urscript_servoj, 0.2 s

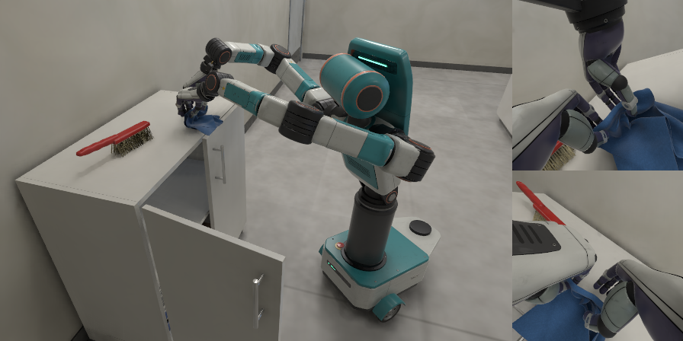R joints 23 110 22 106 91 -80 65, 560 -441 862, 4 19 -98, 78 -62 -9, 42, tips 15 19 122, 21 76 123, 4 76 123, -12 76 119, -28 79 107. L joints 137 -20 -93 55 94 -38 23, 600 -401 862, 18 -31 -93, -45 82 -36, 0, tips 17 -36 123, 21 -52 120, 4 -51 120, -12 -52 118, -26 -54 107. Torso joints 58. Camera 909 730 1350, -38 -75 -54, -89 46 0
servoj([0.3932, 1.9114, 0.3768, 1.8479, 1.5914, -1.3941, 1.1280]) # right
rq_move(140) # right
set_thumb([0.015, 0.019, 0.122]) # right
set_index([0.021, 0.076, 0.123]) # right
set_middle([0.004, 0.076, 0.123]) # right
set_ring([-0.012, 0.076, 0.119]) # right
set_little([-0.028, 0.079, 0.107]) # right
servoj([2.3872, -0.3478, -1.6166, 0.9633, 1.6403, -0.6688, 0.4100]) # left
rq_move(254) # left
set_thumb([0.017, -0.036, 0.123]) # left
set_index([0.021, -0.052, 0.120]) # left
set_middle([0.004, -0.051, 0.120]) # left
set_ring([-0.012, -0.052, 0.118]) # left
set_little([-0.026, -0.054, 0.107]) # left
set_torso([0.058])

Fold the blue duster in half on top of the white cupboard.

servoj([0.4674, 1.8738, 0.3359, 1.9052, 1.5250, -1.4580, 1.2173]) # right
set_thumb([0.015, 0.019, 0.121]) # right
set_index([0.021, 0.076, 0.122]) # right
set_middle([0.004, 0.077, 0.123]) # right
servoj([2.3877, -0.3489, -1.6164, 0.9633, 1.6397, -0.6690, 0.4109]) # left
rq_move(255) # left
set_thumb([0.017, -0.040, 0.122]) # left
set_index([0.021, -0.048, 0.118]) # left
set_middle([0.004, -0.050, 0.120]) # left
